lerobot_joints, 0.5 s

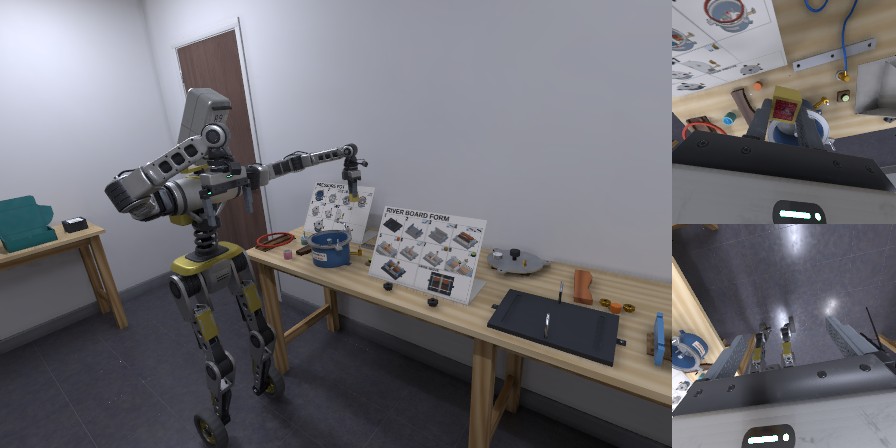R joints 111 31 -80 70 -79 116 -137, 498 -199 437, 0 0 -100, 0 -100 0, 110. L joints 74 95 -64 80 -91 100 -135, 316 611 271, 0 0 -100, 86 -51 0, 34. Torso joints 465. Base. Camera 1289 -723 699, -60 73 -33, 79 61 -9
{"right_j1.pos": 111.2, "right_j2.pos": 31.2, "right_j3.pos": -80.0, "right_j4.pos": 69.7, "right_j5.pos": -79.2, "right_j6.pos": 115.6, "right_j7.pos": -137.4, "right_grip.pos": 100, "left_j1.pos": 74.0, "left_j2.pos": 94.7, "left_j3.pos": -63.9, "left_j4.pos": 79.9, "left_j5.pos": -90.5, "left_j6.pos": 100.0, "left_j7.pos": -135.2, "left_grip.pos": 31, "t1.pos": 465.1, "forward.pos": 0.0, "left.pos": 0.0, "turn_left.pos": 0.0}

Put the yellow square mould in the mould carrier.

{"right_j1.pos": 111.2, "right_j2.pos": 31.2, "right_j3.pos": -80.0, "right_j4.pos": 69.7, "right_j5.pos": -79.2, "right_j6.pos": 115.6, "right_j7.pos": -137.4, "right_grip.pos": 100, "left_j1.pos": 73.3, "left_j2.pos": 95.5, "left_j3.pos": -64.3, "left_j4.pos": 84.5, "left_j5.pos": -89.3, "left_j6.pos": 99.0, "left_j7.pos": -135.7, "left_grip.pos": 22, "t1.pos": 465.1, "forward.pos": 0.4, "left.pos": 0.0, "turn_left.pos": 0.0}
